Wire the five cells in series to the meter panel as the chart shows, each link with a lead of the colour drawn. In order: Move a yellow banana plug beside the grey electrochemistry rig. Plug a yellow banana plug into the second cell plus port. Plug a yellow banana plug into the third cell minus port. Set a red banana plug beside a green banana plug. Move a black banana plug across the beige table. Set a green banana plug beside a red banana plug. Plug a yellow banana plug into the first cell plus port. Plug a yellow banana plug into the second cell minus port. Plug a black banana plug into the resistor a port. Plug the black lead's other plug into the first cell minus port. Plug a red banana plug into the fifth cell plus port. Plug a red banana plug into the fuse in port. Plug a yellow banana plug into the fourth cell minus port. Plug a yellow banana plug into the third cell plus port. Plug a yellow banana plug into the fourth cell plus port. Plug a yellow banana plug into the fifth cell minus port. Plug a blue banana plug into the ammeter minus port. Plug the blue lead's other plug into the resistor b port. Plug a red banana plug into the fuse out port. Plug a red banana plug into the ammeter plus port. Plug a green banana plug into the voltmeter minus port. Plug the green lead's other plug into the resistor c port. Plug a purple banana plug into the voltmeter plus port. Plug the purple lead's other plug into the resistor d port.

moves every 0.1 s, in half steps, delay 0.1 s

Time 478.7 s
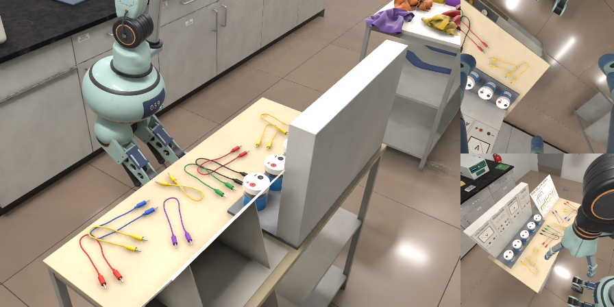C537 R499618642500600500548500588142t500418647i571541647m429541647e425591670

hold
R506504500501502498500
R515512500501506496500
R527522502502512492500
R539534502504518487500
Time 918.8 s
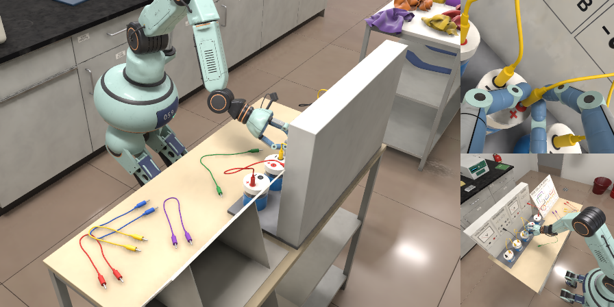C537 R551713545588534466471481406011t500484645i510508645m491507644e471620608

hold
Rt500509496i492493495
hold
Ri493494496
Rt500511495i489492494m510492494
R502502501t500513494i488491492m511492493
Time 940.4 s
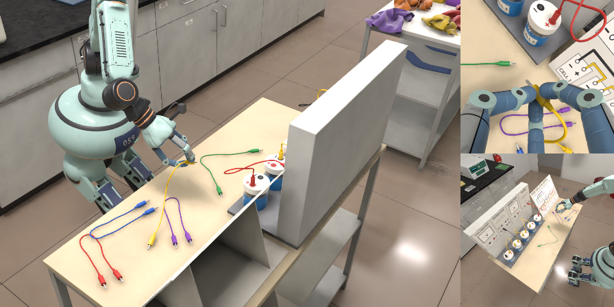C537 R476703508567573490485500401008t500490643i512504644m488505644e419601579

R521498519487480502500
R513498512493486502500
R505500504498494501500
R500500500
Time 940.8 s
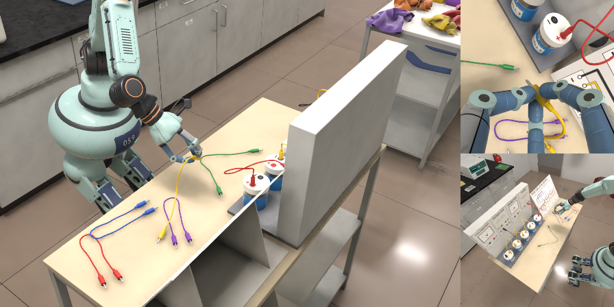C537 R479703511567574492496493400008t500490643i512504644m488505644e419600580

hold
hold
hold
hold
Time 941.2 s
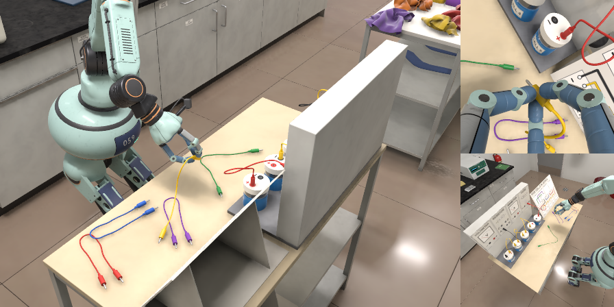C537 R478703511567574492495493400008t500490643i512504644m488505644e419600580

hold
hold
hold
hold
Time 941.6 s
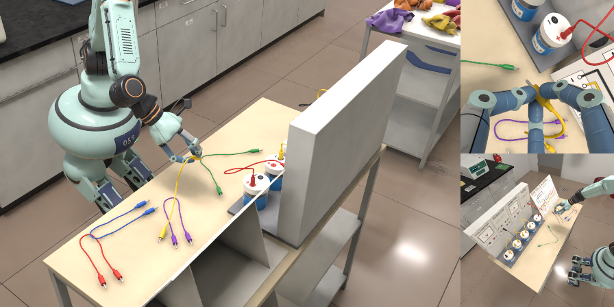C537 R478703511567574492495493400008t500490643i512504644m488504644e419600580

hold
hold
hold
hold
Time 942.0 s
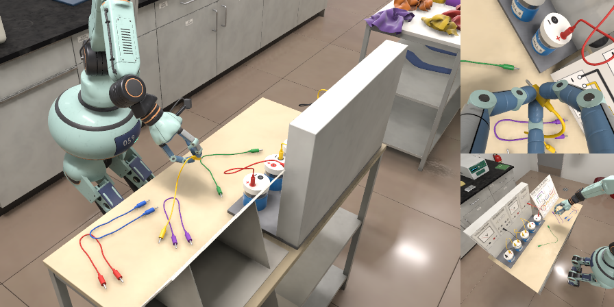C537 R478703511567574492495493400008t500490643i512504644m488504644e419600580

hold
hold
hold
hold
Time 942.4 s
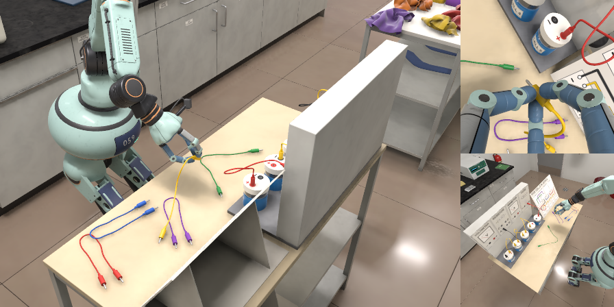C537 R478703511567574492495493400008t500490643i512504644m488504644e419600580

R512500510494492500500
R524500518487482502500
R526500523484476504500
R525498522485476502500
